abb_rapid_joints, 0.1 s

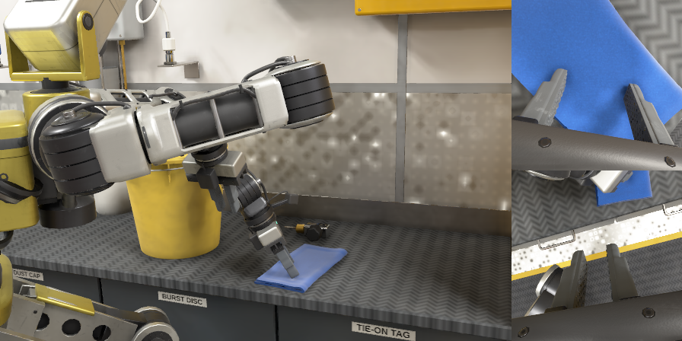R joints 102 14 -101 123 -108 68 -108, 340 56 214, 31 28 -91, 67 -74 0, 21. L joints 85 32 -123 96 48 -41 73, 510 131 21, 45 -14 -88, -30 -96 0, 60. Torso joints 103. Camera -24 -999 561, 36 90 -24, 92 -38 -4
T_ROB_R: MoveAbsJ [102.3,14.5,-100.7,123.1,-108.2,68.0,-108.0], vmax, fine, tool0;
T_ROB_R: g_MoveTo 21.4;
T_ROB_L: MoveAbsJ [85.2,32.4,-123.4,95.6,47.8,-40.8,72.9], vmax, fine, tool0;
T_ROB_L: g_MoveTo 60.4;
Set_torso [102.8];

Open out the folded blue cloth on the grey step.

T_ROB_R: MoveAbsJ [102.3,14.5,-100.8,123.0,-108.2,67.9,-108.0], vmax, fine, tool0;
T_ROB_L: MoveAbsJ [85.5,35.2,-123.8,98.6,48.5,-41.8,72.3], vmax, fine, tool0;
